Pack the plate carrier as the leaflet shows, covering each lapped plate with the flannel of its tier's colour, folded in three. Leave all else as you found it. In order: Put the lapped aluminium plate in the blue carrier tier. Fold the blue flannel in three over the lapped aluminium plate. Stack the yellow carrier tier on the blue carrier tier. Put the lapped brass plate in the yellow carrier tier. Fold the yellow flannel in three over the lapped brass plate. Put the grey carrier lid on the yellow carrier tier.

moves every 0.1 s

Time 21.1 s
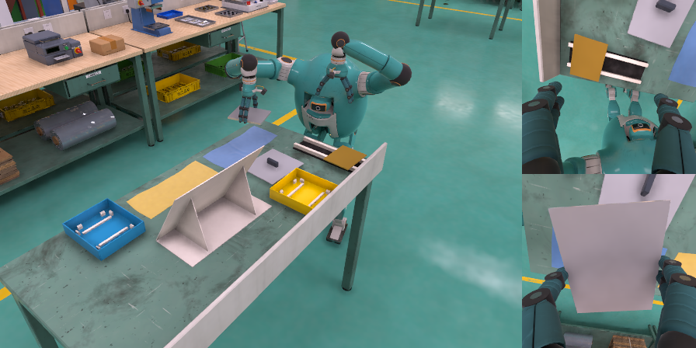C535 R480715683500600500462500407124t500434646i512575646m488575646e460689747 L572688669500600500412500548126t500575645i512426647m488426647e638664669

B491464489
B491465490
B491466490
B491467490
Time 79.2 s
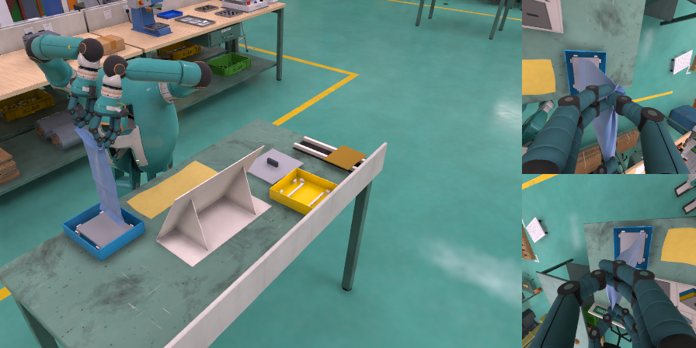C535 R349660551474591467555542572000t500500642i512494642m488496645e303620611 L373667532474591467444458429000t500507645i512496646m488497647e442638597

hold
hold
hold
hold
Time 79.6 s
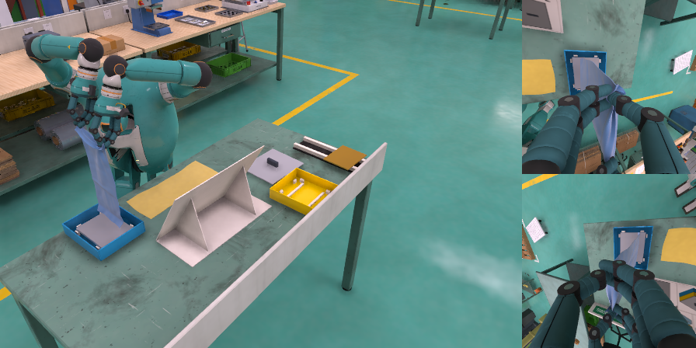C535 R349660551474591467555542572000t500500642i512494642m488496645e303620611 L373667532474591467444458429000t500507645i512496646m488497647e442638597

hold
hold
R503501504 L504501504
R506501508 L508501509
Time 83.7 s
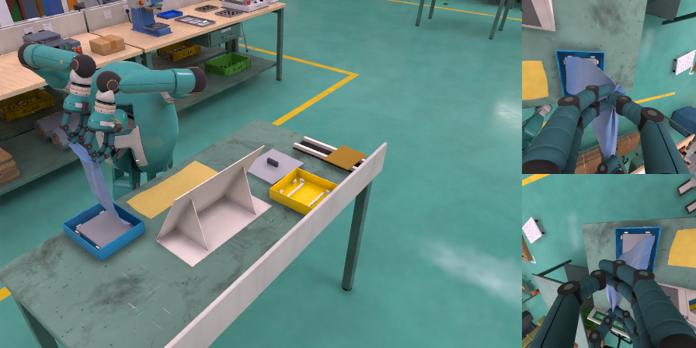C535 R344671545475591468556541572000t500500642i512494642m488496645e297624607 L368677526475591467444459428000t500507645i512496646m488497647e438641593

hold
hold
hold
hold
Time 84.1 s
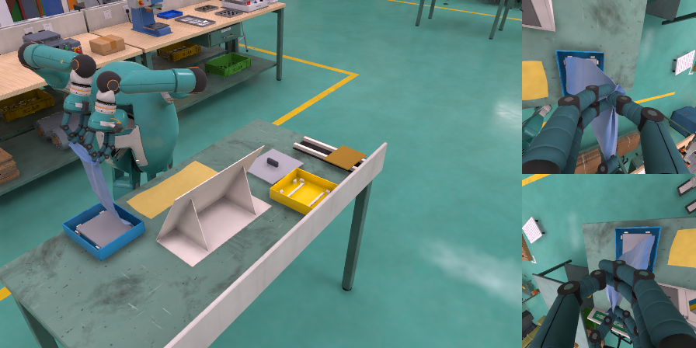C535 R344671545475591467556541572000t500500642i512494642m488496645e297624607 L368677526475591467444459428000t500507645i512496646m488497647e438641593

hold
hold
hold
hold
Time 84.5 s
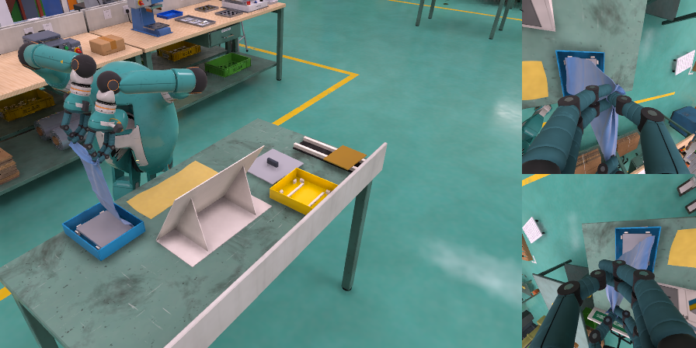C535 R344671545475591467556541572000t500500642i512494642m488496645e297624607 L368677526475591467444459428000t500507645i512496646m488497647e438641593

R492506493501500499500 L492507493501500499500
R484512485502500499500 L484515486502500498500
R479518480502501498500e488509492 L479521481503500498500
R478520480502500498500 L479523480502500498500
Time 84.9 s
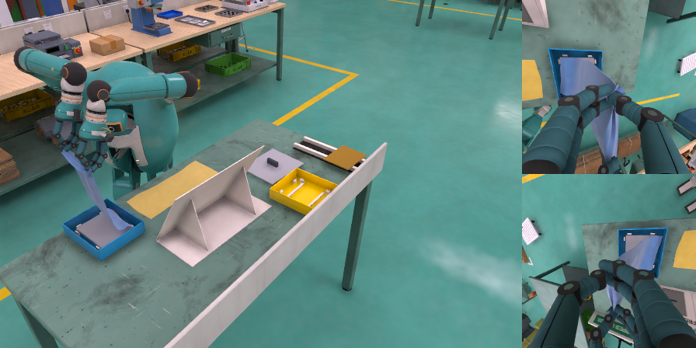C535 R337676539477592470557538573000t500500642i512494642m488496645e294627604 L362683520477593471443462427000t500507645i512496646m488497647e430643589

R482524483503500498500 L483525482502500498500
R486529486503500498500 L487528485503499498500
R490532489503500497500 L490531488503499497500
R493534493504500497500 L493533492503500497500
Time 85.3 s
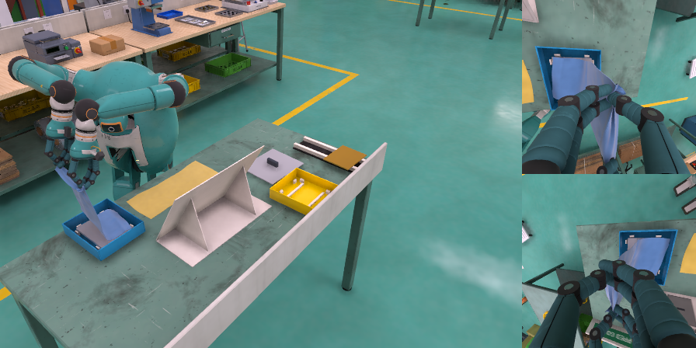C535 R332689533480595474558532575000t500500642i512494642m488496645e289634600 L356696515481595475442468425000t500507645i512496646m488497647e420649583

R502531503504500497500e495511494 L502531502503500497500
R511528513503500497500e498506497 L511529513503500497500
R516525519503500497500 L517527518503500498500
R516526521504500497500 L517527520504500498500
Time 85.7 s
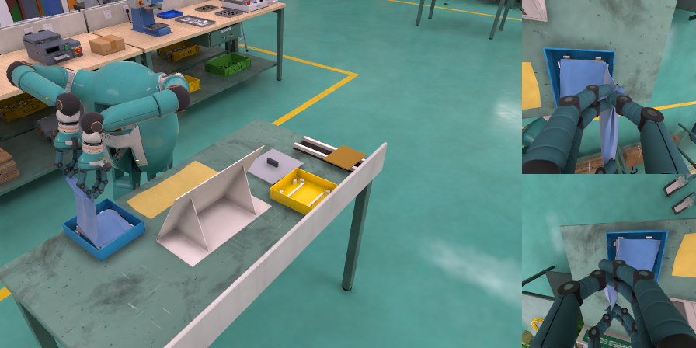C535 R336701539484597479559526576000t500500642i512494642m488496645e287638598 L361708520484596479440474424000t500507645i512496646m488497647e423653583

R515528519504500498500 L516529519504500497500
R515527518504500498500 L515527518504500497500
R515526518504500497500 L515527519504500497500
R515525518503500497500e502507497 L515526519503500497500
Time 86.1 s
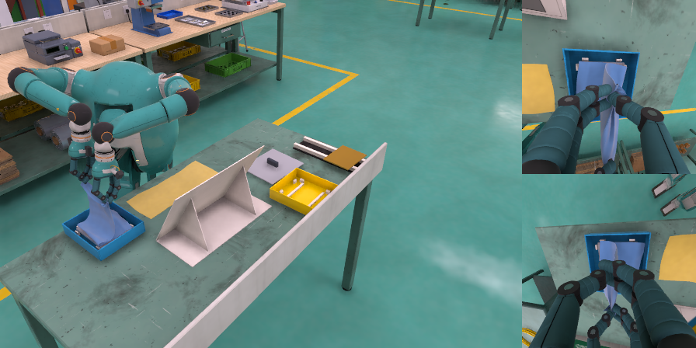C535 R343713547488598485560520577000t500500642i512494642m488496645e288642596 L367720528488598484439481423000t500507645i512496646m488497647e431656584

R515527518503500497500e504508497 L516527519503500498500
R515527518504500497500e504510496 L516526519504500498500
R515528518504500497500 L516526519504500497500
R513528516504500497500 L514527518504500497500e508505502
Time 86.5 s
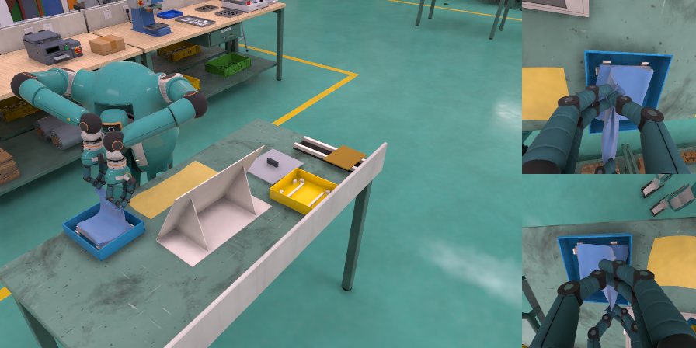C535 R350725555492599490561513578000t500500642i512494642m488496645e290647594 L374732537492599489439487422000t500507645i512496646m488497647e437660586

R504525504503500497500 L504523507504500497500
R493525491503500497500 L495519494504500497500
R485524481504500497500 L488518485504500497500
R483521476504500498500 L485515481503500498500
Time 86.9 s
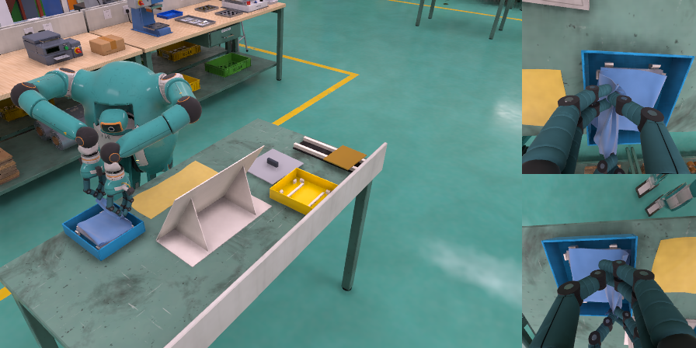C535 R347735550496600495561506579000t500500642i512494642m488496645e288655591 L372740534496600495438494421000t500507645i512496646m488497646e432664583

R482519475503500498500 L485513479503500498500
R481520475502500498500e495519497 L485513478503500498500
R482522477502500498500e497519497 L486515481502500498500
R485523480502500498500e500521497 L488516484501500498500
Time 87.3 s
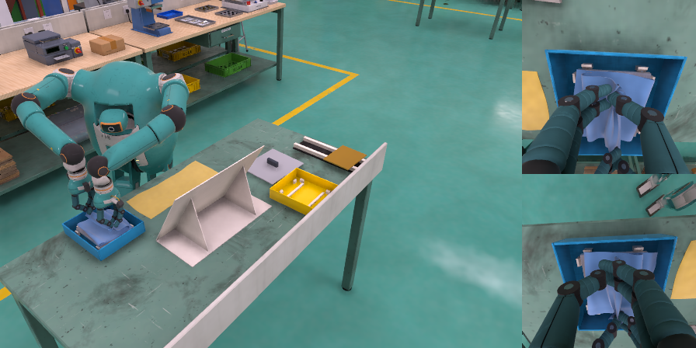C535 R339744540499600499561501579000t500500642i512494642m488496645e287664590 L366746525499600499438499421000t500507645i512496646m488497646e418670579

R493524489e502519498 L495518492501500498500
R500520498 L500516499
R502513503 L502511502
R501504502500500500500
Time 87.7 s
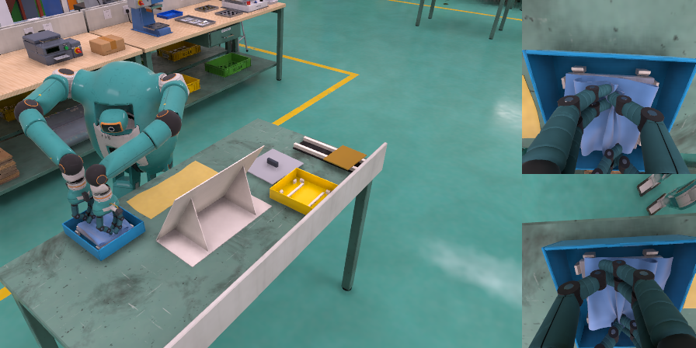C535 R338751539500600500561501579000t500500642i512494642m488496645e287670589 L365751525500600500438500421000t500507645i512496646m488497646e414675578

R500500500 L500501500
hold
R499501499t500515491 L500501499m500517491
R497500497t500505496i500503500m500497497 L498501497t500488493i500507495m500507495
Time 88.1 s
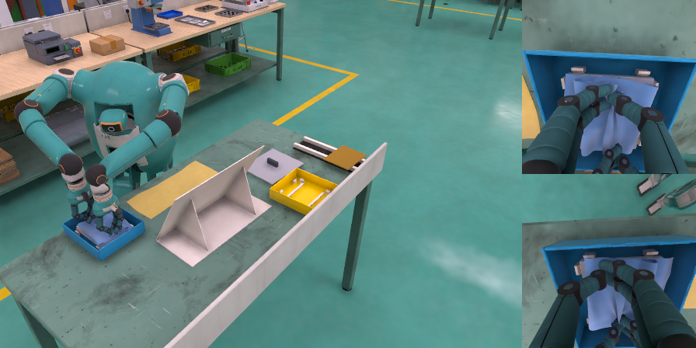C535 R338751539500600500561500579000t500500642i512494642m488497645e287670589 L365751524500600500438500421000t500507645i512496646m488497646e414675578

R495500494t500485502i500521504m500516501 L495501494t500508499i500489499m500488499
R494500492t500472503i500527504m500529502 L494501493t500523500i500478500m500479500
R495500494t500471504i500535505m500526502 L495501493t500526501i500474501m500474501
R497499496t500466504i500537505m500523502 L497500496t500522501i500479501m500477501
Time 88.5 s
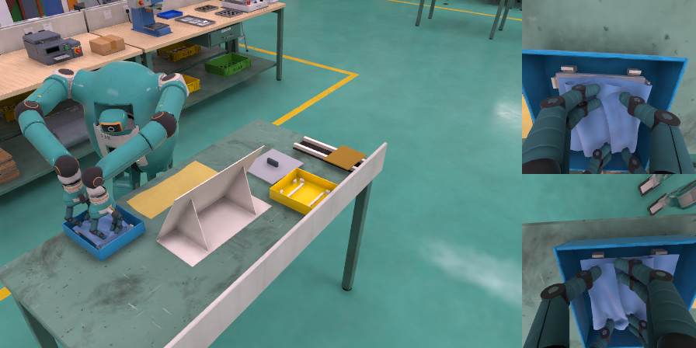C535 R336751536500600500561500579028t500477645i512521646m488521646e287671589 L363752522500600500438500421034t500527645i512476646m488477646e410676577

Rt500477500i500517501 Lt500515500i500485500m500482500
Rt500483500i500505500 Lt500505500i500489500m500491500
Rt500491500i500499500 Lt500500501i500496500m500498500
R500500500t500507500i500494500m500493499 Lt500489499i500508500m500510499
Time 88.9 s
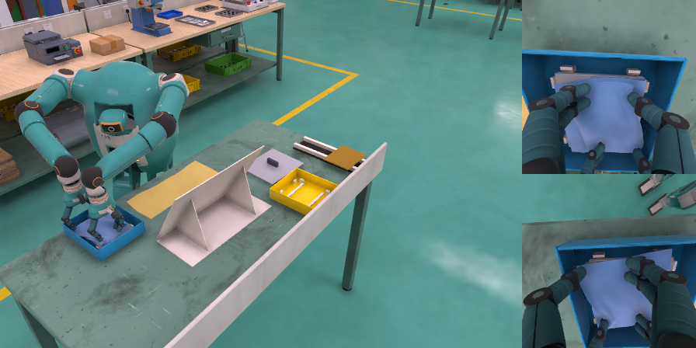C535 R336751536500600500561500579054t500459645i512531646m488529647e287672589 L363752522500600500438500421051t500535645i512467646m488466646e409676577

Rt500523496i500486497m500484496 Lt500478495i500518497m500519497
Rt500534491i500479494m500476493 Lt500470490i500525494m500525494
Rt500529491i500480494m500479493 Lt500479492i500519495
Rt500514496i500488497m500488497 Lt500492499i500510499m500509499
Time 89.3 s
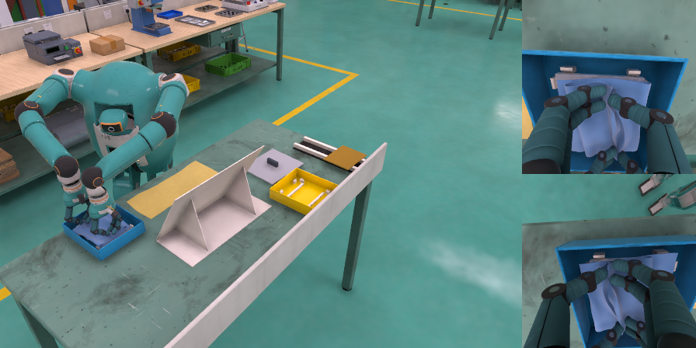C535 R336751536500600500561500579000t500492637i512510641m488506640e287672589 L363752521500600500438500421000t500506637i512490641m488490641e409676577

Rt500500503i500497502m500497502 Lt500523508i500481505m500481505
Rt500494505i500502503m500501503 Lt500525508
Rt500493505i500503503m500502503
Rm500502502 Li500491501
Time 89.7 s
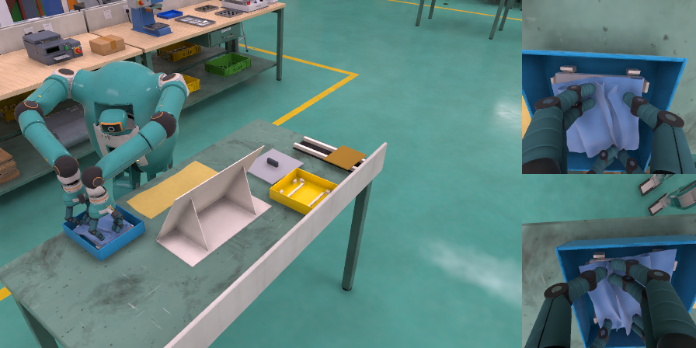C535 R336751536500600500561500579005t500487642i512511644m488507644e287671589 L363752521500600500438500421041t500530645i512472646m488472646e409676577

Rt500496502i500502502m500502502 Li500495501
Rt500497502i500502502 Li500496501
Rt500497501i500502501m500501501
Rt500497501m500501501
Rt500498501
Rt500497501i500503501m500503501 Li500497501
Rt500491501i500510501m500512501
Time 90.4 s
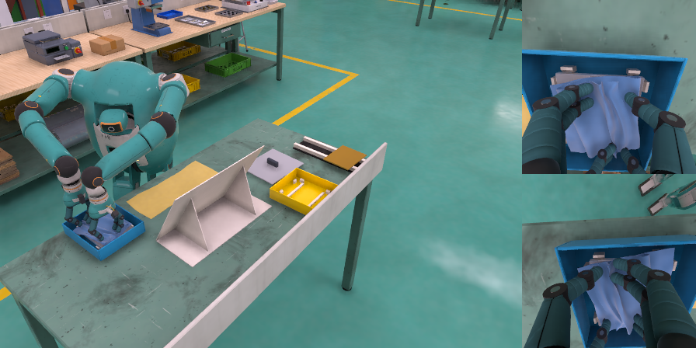C535 R336751536500600500561500579013t500482644i512515646m488510646e287672589 L363752522500600500438500421044t500531645i512470647m488470646e409676577

Rt500485501i500517501m500521501
Rt500485501i500517500m500521500
Rt500487501m500514500
Rt500491500
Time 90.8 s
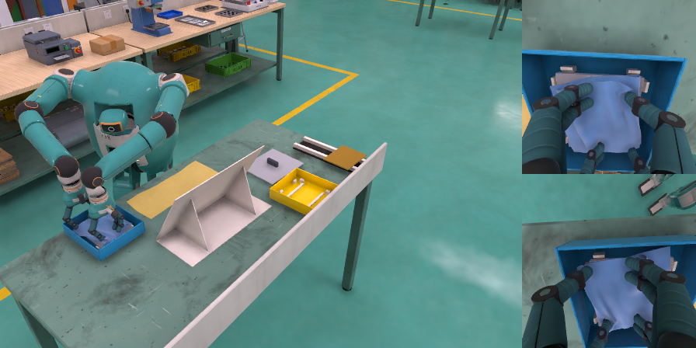C535 R336751536500600500561500579048t500466645i512532646m488531647e287672589 L363752522500600500438500421044t500531645i512470647m488470646e409676577

Rt500493500
hold
Li500498500
Rt500503500i500498500m500497500
Rt500509499i500494499m500494499
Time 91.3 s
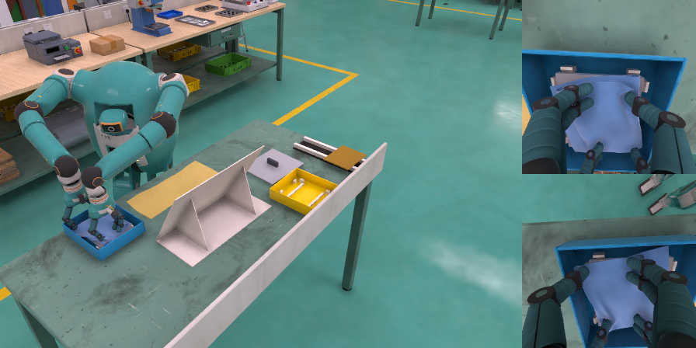C535 R336751536500600500561500579051t500464645i512532646m488531647e287672589 L363752522500600500438500421044t500531645i512469646m488470646e409676577

Rt500514498i500490498m500490498
hold
Rt500506500i500495500
Rt500501501i500497501m500497501 Li500499501
